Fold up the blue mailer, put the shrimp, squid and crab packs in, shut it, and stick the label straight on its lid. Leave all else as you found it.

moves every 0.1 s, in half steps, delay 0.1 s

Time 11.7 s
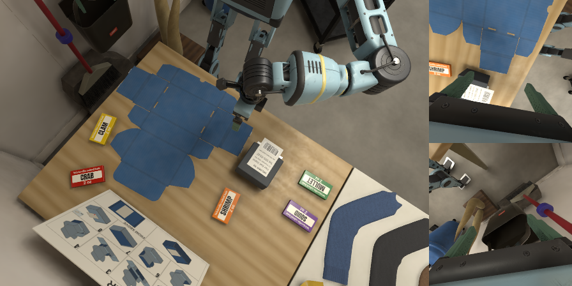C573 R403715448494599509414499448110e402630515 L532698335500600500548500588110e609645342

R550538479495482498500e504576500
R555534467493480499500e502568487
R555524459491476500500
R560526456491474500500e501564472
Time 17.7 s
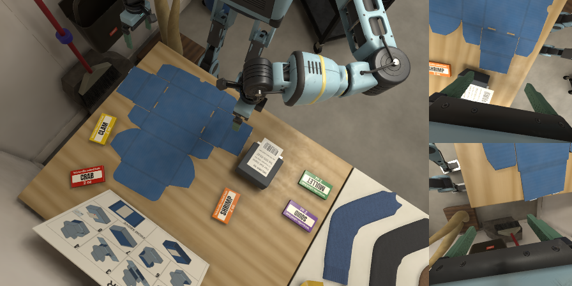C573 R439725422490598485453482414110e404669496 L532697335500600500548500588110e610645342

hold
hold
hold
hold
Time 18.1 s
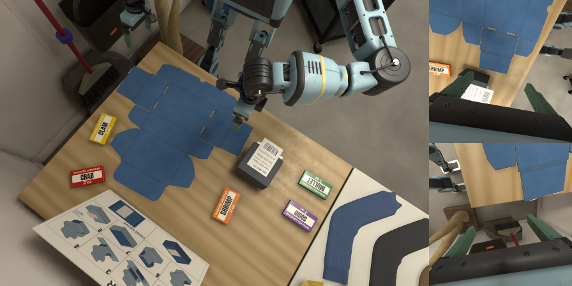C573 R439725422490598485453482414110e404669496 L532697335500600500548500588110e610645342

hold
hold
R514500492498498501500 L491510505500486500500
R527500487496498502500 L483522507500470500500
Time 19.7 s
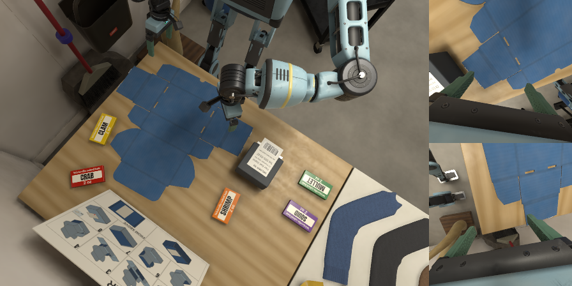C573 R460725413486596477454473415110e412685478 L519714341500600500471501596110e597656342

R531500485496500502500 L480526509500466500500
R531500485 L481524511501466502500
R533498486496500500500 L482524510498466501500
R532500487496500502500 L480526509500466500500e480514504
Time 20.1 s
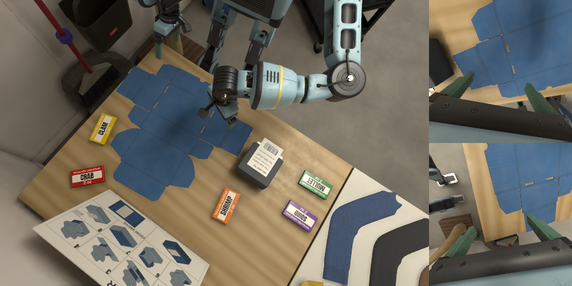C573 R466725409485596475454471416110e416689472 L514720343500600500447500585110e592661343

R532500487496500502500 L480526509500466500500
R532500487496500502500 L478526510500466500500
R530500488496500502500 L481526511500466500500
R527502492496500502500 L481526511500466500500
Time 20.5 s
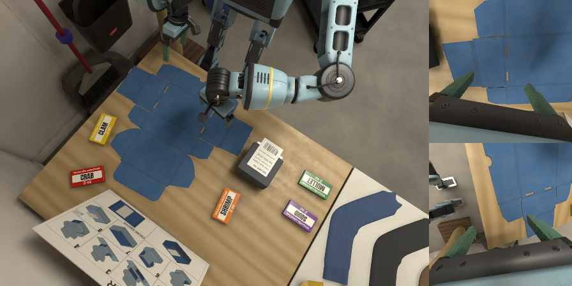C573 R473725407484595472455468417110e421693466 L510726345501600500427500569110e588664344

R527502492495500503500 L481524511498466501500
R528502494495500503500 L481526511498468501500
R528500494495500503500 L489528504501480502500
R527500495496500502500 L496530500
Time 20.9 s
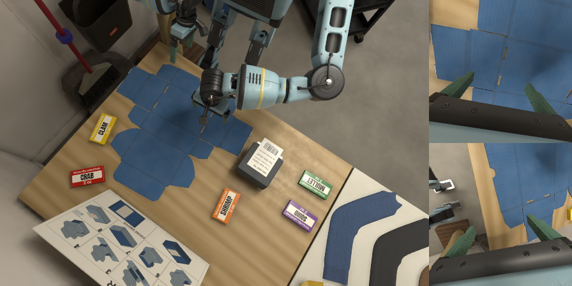C573 R479725405482593469455464418110e426697461 L506731347500600500413500549110e584669346

R526500493496500502500 L499528498
R526500493495500503500 L501528502
R526502493495500503500 L500522500
R527502492495500503500 L499512498e497498499
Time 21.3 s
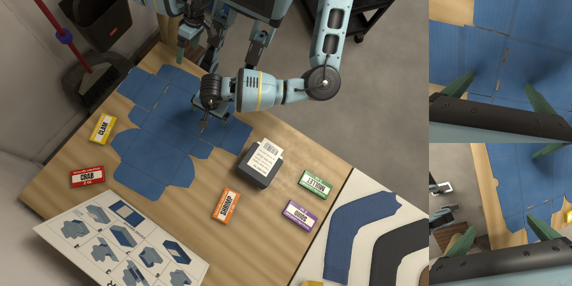C573 R485725403480592466456460420110e431699458 L506738347500600500412500548110e583672347

R527500492495500503500 L499508498
R524500494 L500508500
R514500497497500499500 L501510502
L501508502
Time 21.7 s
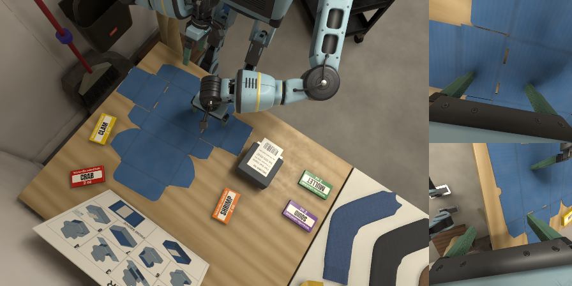C573 R490725402478590463457457421110e436701454 L506739346500600500413500548110e582672348

L500510500500500500500
hold
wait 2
R501500497
hold
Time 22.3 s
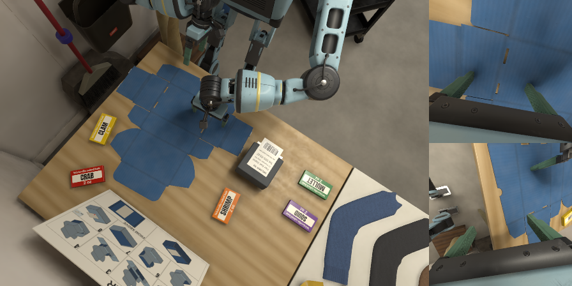C573 R491726402479590462456457421110e436701454 L506739346500600500413500548110e582672348

R498500496
hold
hold
hold
L505508509
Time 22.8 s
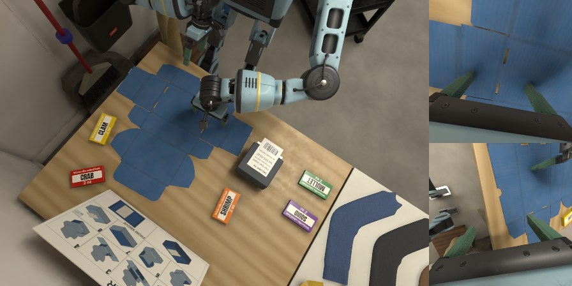C573 R491726402479590462457457421110e436701454 L506739346500600500413500548110e582672348

L510508518
R500500500 L515508524
L516510525
L516508525
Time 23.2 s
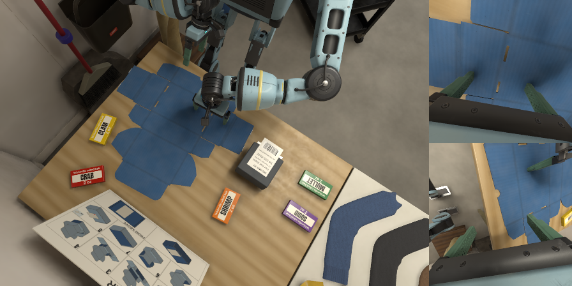C573 R490726402479590462456457421110e436701454 L508739349500600499413500548110e584673348

L515508524
L515508524
L516508525
L516508525
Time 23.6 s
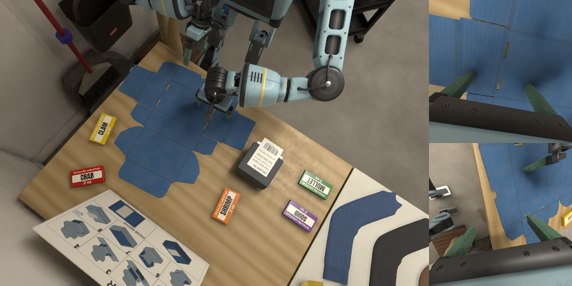C573 R491726402479590462456457421110e436701454 L510739354500600499413500549110e587674348

L516508525
L513508525
L515508524
L515508524
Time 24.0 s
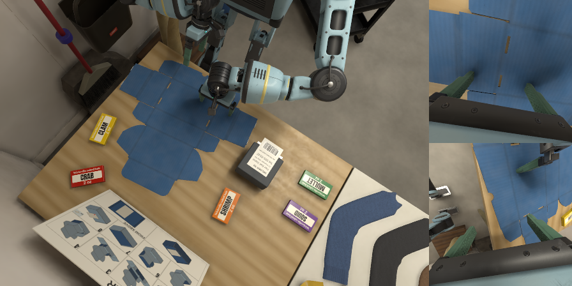C573 R491726402479590462456457421110e436701454 L513739358500600499413500548110e589675348

L514508522
L511508517
hold
hold
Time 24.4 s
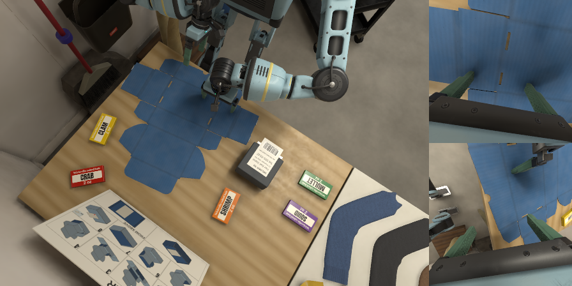C573 R491726402479590462456457421110e436701454 L515739361500600499413500548110e591675349

hold
R498508492506498499500 L504502503
R496514484513496495500 L504496503
R494516481516496491500 L500492500
R493516483516498491500 L498488496e496488493
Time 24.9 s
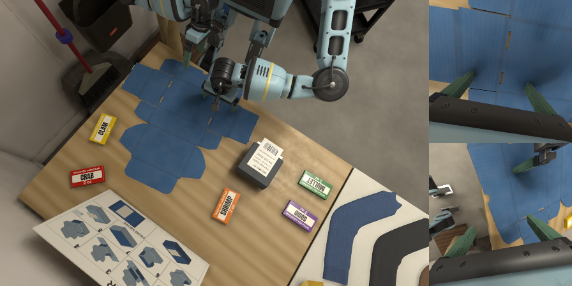C573 R490727400481592467457461418110e436701453 L515739361500600500413500548110e591675349

R493516483516498491500 L493490492500498500500
R493516483516498491500 L492496486500496500500
R495516482516496491500e492486486 L490500482500494500500
R496516484516496491500 L490502482500494500500
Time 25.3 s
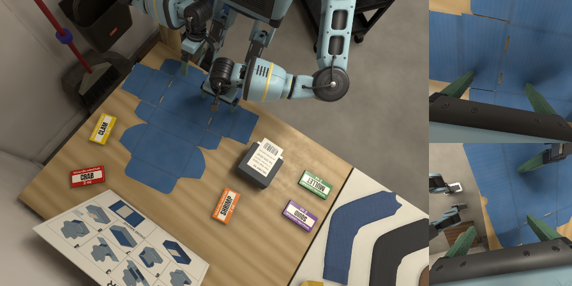C573 R489731396487597478456474414110e436700452 L514737360500600500412500547110e590674348

R493514483517498493500e489482481 L489502483500494500500
R493516483517498493500 L491502487500494500500
R492514481514496492500e495486482 L494504489
R494514485514496492500 L498508496
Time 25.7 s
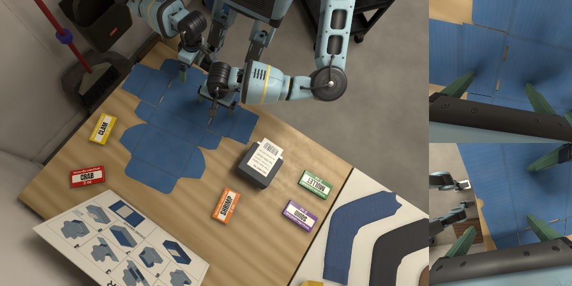C573 R487734392494599491457489410110e434696447 L512737356500600500410500543110e588673348

R494512489509498495500 L500510500
R499512494 L501508502
R499512498 L500508500
R499510498 L500510500
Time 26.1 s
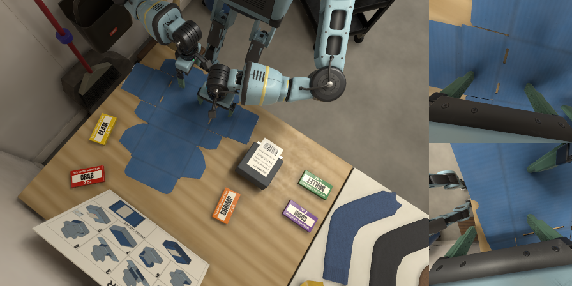C573 R486737390497600496459495409110e434696446 L512739356500600500410500543110e588674348

R498510496
R500512496
R498512496
R498510496
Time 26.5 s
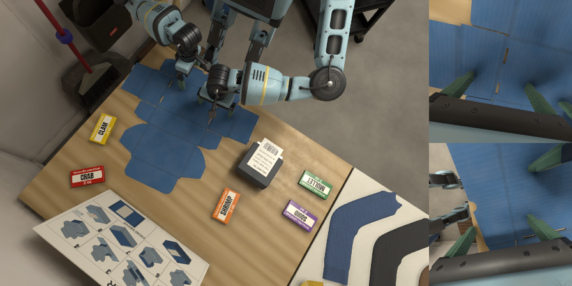C573 R486739390497600496459495409110e434696446 L512739356500600500410500543110e588674348

hold
hold
R499500498
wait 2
R498500496
R496500493
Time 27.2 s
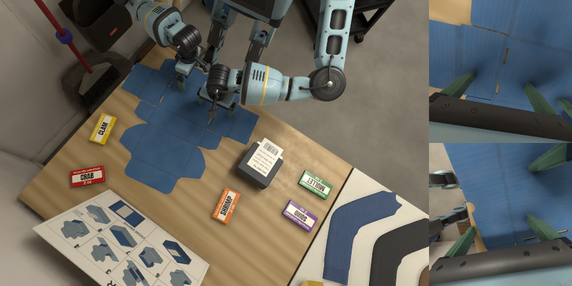C573 R486740389497600496459495409110e434696446 L512739356500600500410500543110e588674348

R495500491498500501500
R498502492
R498502492
R495502491498502501500
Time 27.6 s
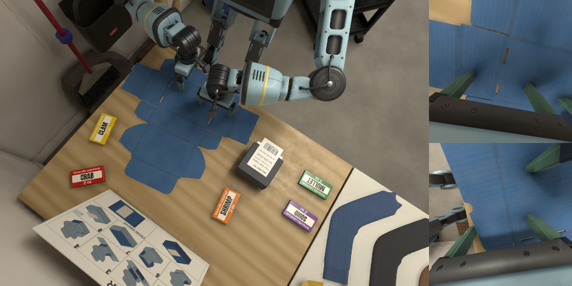C573 R485740388497600496459495409110e434696446 L512739356500600500410500543110e588674348

hold
R496500493
R499496494
R500492496
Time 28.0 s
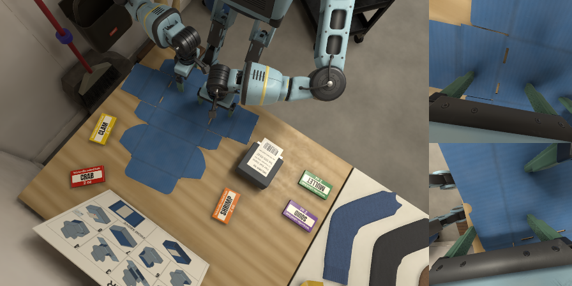C573 R485740388496600496458495409110e434696445 L512739355500600500409500542110e588674348

R500488496
R500486496
R499482494
R498480496
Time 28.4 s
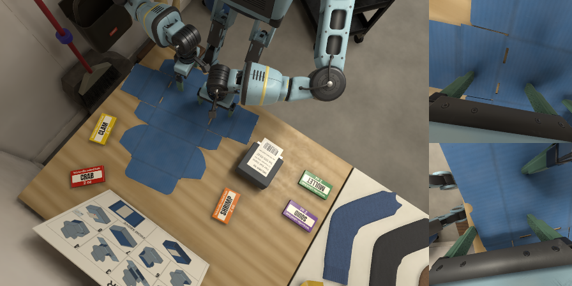C573 R485737387496600495458494409110e434695444 L512739355500600500409500542110e588674348

R498480496e492488490
R499480494
R497478490e487478484
R496476489
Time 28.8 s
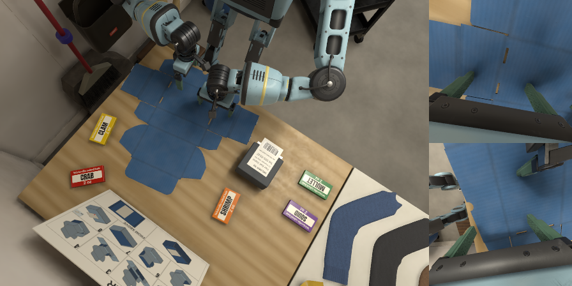C573 R485732386496600495458494409110e433692442 L512739355500600500409500542110e588674348

R493476488e486474483
R493480488
R491480484e486474483
R493482483
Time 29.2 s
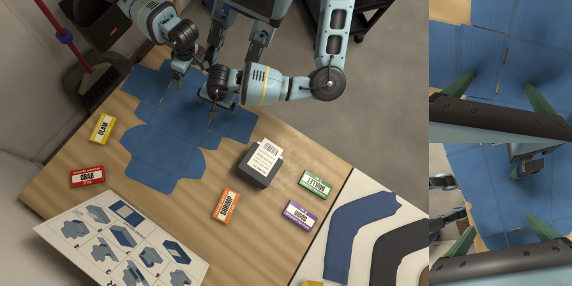C573 R483728383496600495458494409110e430686438 L512739355500600500409500542110e588674348

R490484482
R491486480
R490486478
R491486480
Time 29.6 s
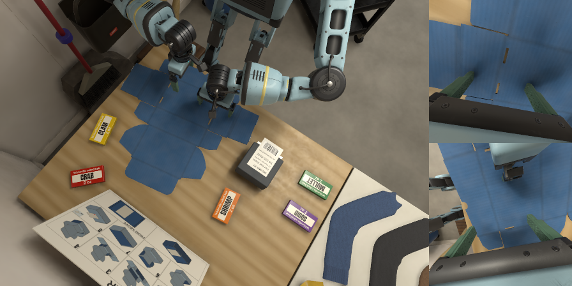C573 R481724379496600495458494409110e430684435 L512739355500600500409500542110e588674348

R488490479
R488492477
R489492476
R490494478e496486489
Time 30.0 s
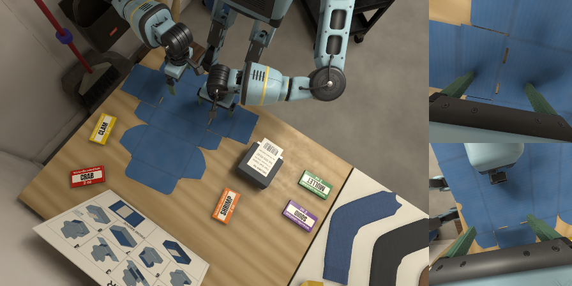C573 R479722375496600495458494409110e430682434 L512739355500600500409500542110e588674348

R489496476
R488500474
R489502476
R491502480
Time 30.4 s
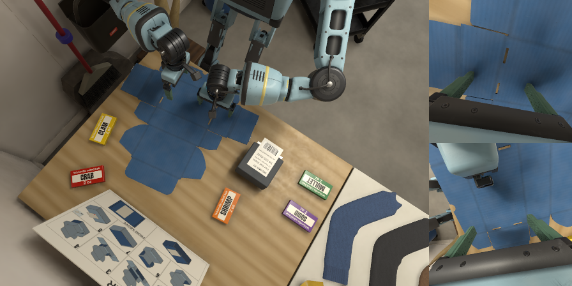C573 R477722370496600495458494409110e430680431 L512739355500600500409500542110e588674348

R492504481
R493506483
R492504486
R494504489
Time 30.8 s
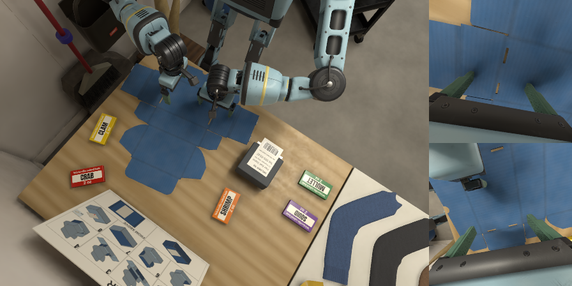C573 R475723366496600495458494409110e431679429 L512739355500600500409500542110e588674348

hold
R499502498
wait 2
R508510519 L501510502
R518518538 L501512502
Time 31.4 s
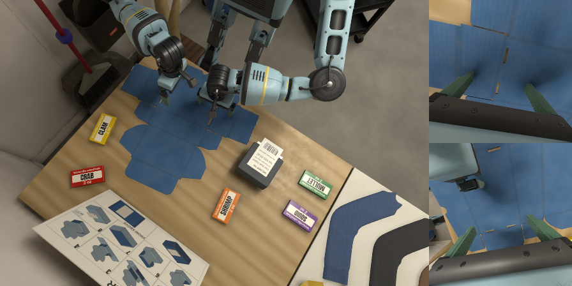C573 R475723365496600495458494409110e431679429 L512739355500600500409500542110e588674348

R523522547 L500514500
R524522544
R523522542502500499500 L500516500
R520520541 L498516501
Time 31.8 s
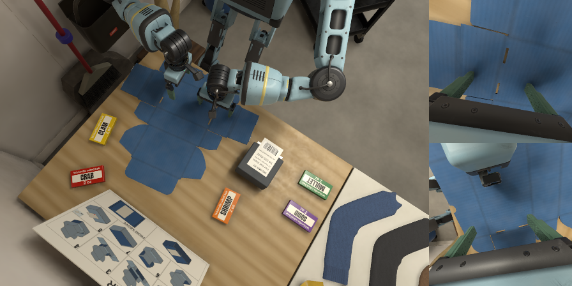C573 R480728375496600495458494409110e430684435 L512739355500600500409500542110e588674348

R520520541502500499500
R520522541
R516524533
R510528522
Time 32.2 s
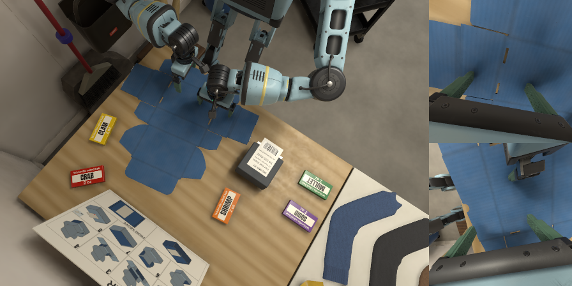C573 R484731384497600495458494409110e430687438 L512739355500600500409500542110e588674348

R507530517
R506528515
R504520507
R500516500
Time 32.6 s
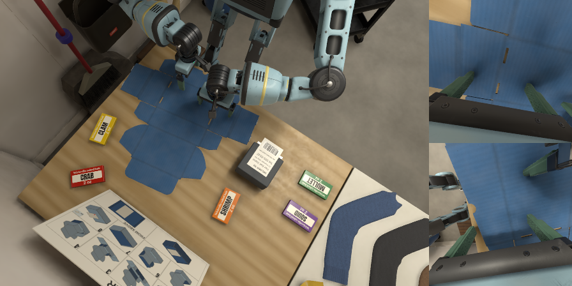C573 R486737388497600496458495409110e431690442 L512739355500600500409500542110e588674348

R499514498
R496512497
R497506495
R496502493
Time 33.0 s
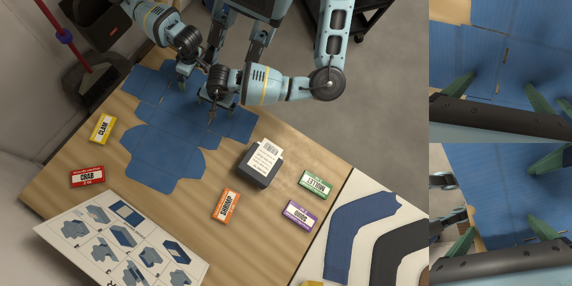C573 R487740388497600496458495409110e431691442 L512739355500600500409500542110e588674348

R495502491
R495502491
R495502491
R495502491
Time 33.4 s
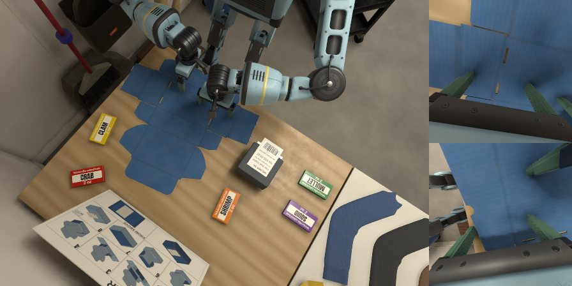C573 R486740388497600496458496409110e431691442 L512739355500600500409500542110e588674348

R495500491
R495496491
R495492491
R497490490
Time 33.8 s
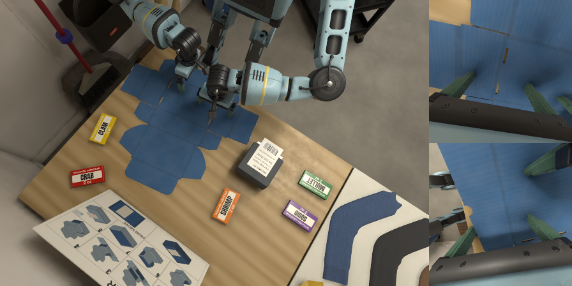C573 R486740387497600497458496409110e431691442 L511739355500600500409500542110e588674348

R497488490
R497486490
R496484489
R496482489
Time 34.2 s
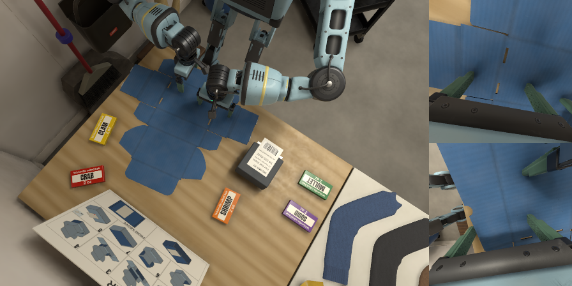C573 R485738386497600497459496409110e431690441 L511739355500600499409500542110e588674348

R495480487
R497478486
R497476486
R496476484
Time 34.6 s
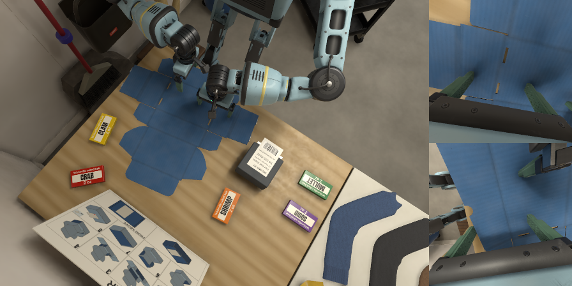C573 R485735385497600497459496409110e430688440 L511739355500600499409500541110e588674348

R495478482
R493478479
R492478477
R493480474
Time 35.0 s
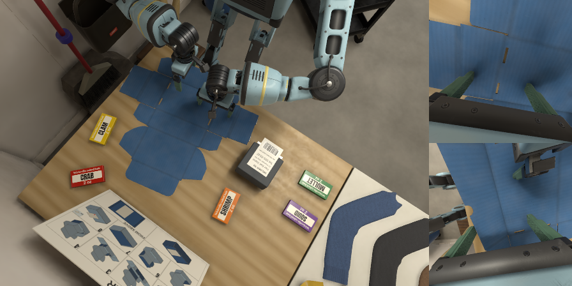C573 R484730383497600497459496409110e430687438 L511739355500600499409500541110e588674348

R493484474
R492488477
R495494482
hold
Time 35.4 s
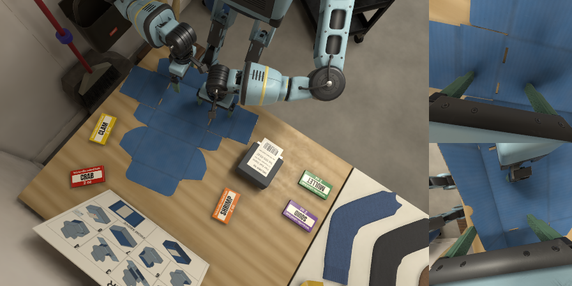C573 R482727380497600497459496409110e430684435 L511739355500600499409500541110e588674348

hold
R497502490
R497500490
R494498485
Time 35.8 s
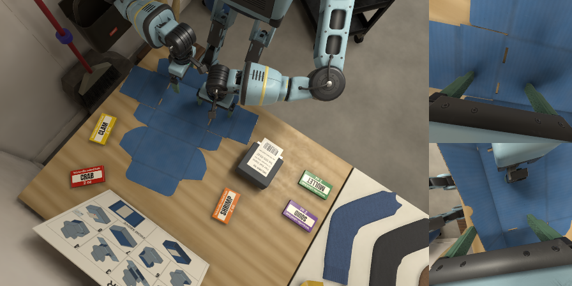C573 R482726380497600497459497409110e430684435 L511739355500600499409500541110e588674348

R491494480
R489492476
R488492474
R487492473
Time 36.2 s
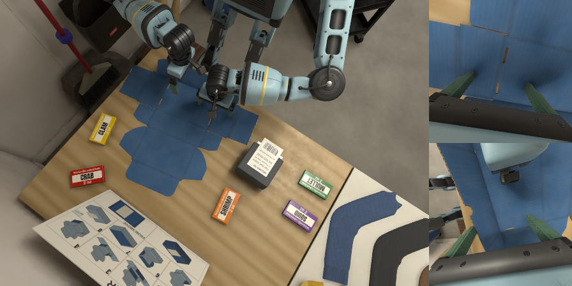C573 R481724377498600497459496409110e430683433 L511739355500600499409500541110e588674348

R487494473
R487496473
R487496473
R487498473
